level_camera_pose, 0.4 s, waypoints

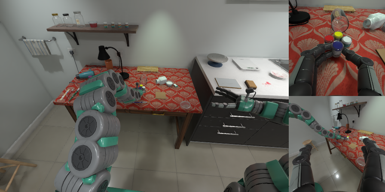R 367 432 470, -82 13 56, 57 9 82, 126, tips 0 -75 146, 12 74 147, -12 74 147. L -41 701 853, 15 47 87, 99 0 -17, 20, tips 0 20 145, 12 -19 146, -12 -16 146. Camera 738, 0 67 74, 100 0 0
R592608368418513556557509582126t500500500i500500500m500500500 L490675463515547587599500483020t500500500i500500500m500500500

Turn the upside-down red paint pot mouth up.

R592608367 L484675457515547587599500484005t500489496i500511497m500507498
